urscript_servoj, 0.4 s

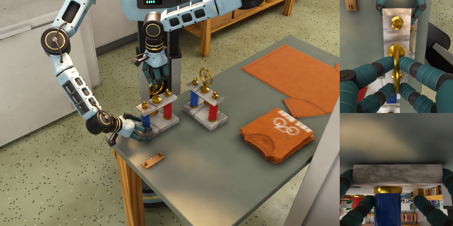R joints 52 39 -99 67 -47 62 -32, 351 -125 31, -41 67 -62, -85 -52 0, 90, tips 19 -51 131, 19 55 131, -19 30 132, -19 -35 132. L joints 101 4 -109 107 -85 70 -49, 324 -59 238, 0 0 -100, -86 -51 0, 1, tips 19 9 129, 19 -9 129, -19 -8 129, -19 10 130. Torso joints 853. Base. Camera 1320 -154 985, -73 11 -67, 15 99 0
servoj([0.8996, 0.6848, -1.7303, 1.1763, -0.8162, 1.0778, -0.5587]) # right
rq_move(49) # right
set_thumb([0.019, -0.051, 0.131]) # right
set_index([0.019, 0.055, 0.131]) # right
set_middle([-0.019, 0.030, 0.132]) # right
set_ring([-0.019, -0.035, 0.132]) # right
servoj([1.7585, 0.0653, -1.9071, 1.8596, -1.4771, 1.2140, -0.8576]) # left
rq_move(252) # left
set_thumb([0.019, 0.009, 0.129]) # left
set_index([0.019, -0.009, 0.129]) # left
set_middle([-0.019, -0.008, 0.129]) # left
set_ring([-0.019, 0.010, 0.130]) # left
set_torso([0.853])
set_base([0.000, 0.000, 0.0000])

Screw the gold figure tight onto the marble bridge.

servoj([0.8998, 0.6852, -1.7305, 1.1772, -0.8168, 1.0783, -0.5605]) # right
rq_move(82) # right
set_thumb([0.018, -0.047, 0.131]) # right
set_index([0.018, 0.044, 0.131]) # right
set_middle([-0.019, 0.046, 0.131]) # right
set_ring([-0.019, -0.045, 0.132]) # right
servoj([1.7260, 0.0761, -1.8803, 1.8639, -1.5070, 1.2468, -1.8347]) # left
rq_move(255) # left
set_thumb([0.019, -0.003, 0.123]) # left
set_index([0.019, 0.010, 0.119]) # left
set_middle([-0.019, 0.011, 0.119]) # left
set_ring([-0.019, -0.012, 0.118]) # left
set_base([0.000, 0.000, -0.0001])
